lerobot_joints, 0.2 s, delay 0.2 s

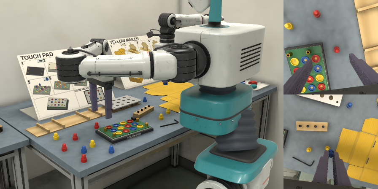R joints 102 41 -87 121 -77 95 -99, 358 -139 975, 0 0 -100, 0 -100 0, 12. L joints 88 44 -87 106 89 -92 -41, 443 186 895, -1 0 -100, 97 -23 -1, 96. Torso joints 328. Base. Camera -446 1027 1354, 60 -74 -30, -78 -63 0
{"right_j1.pos": 102.4, "right_j2.pos": 40.9, "right_j3.pos": -87.4, "right_j4.pos": 121.1, "right_j5.pos": -76.6, "right_j6.pos": 94.6, "right_j7.pos": -98.9, "right_grip.pos": 9, "left_j1.pos": 87.9, "left_j2.pos": 43.9, "left_j3.pos": -87.2, "left_j4.pos": 106.1, "left_j5.pos": 89.5, "left_j6.pos": -91.9, "left_j7.pos": -41.3, "left_grip.pos": 75, "t1.pos": 328.3, "forward.pos": 0.0, "left.pos": 0.0, "turn_left.pos": 0.0}

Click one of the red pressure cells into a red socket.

{"right_j1.pos": 102.3, "right_j2.pos": 41.0, "right_j3.pos": -87.4, "right_j4.pos": 121.1, "right_j5.pos": -76.6, "right_j6.pos": 94.5, "right_j7.pos": -98.9, "right_grip.pos": 0, "left_j1.pos": 87.1, "left_j2.pos": 42.8, "left_j3.pos": -89.3, "left_j4.pos": 101.0, "left_j5.pos": 87.8, "left_j6.pos": -89.5, "left_j7.pos": -45.2, "left_grip.pos": 64, "t1.pos": 328.9, "forward.pos": -0.1, "left.pos": 0.0, "turn_left.pos": 0.0}
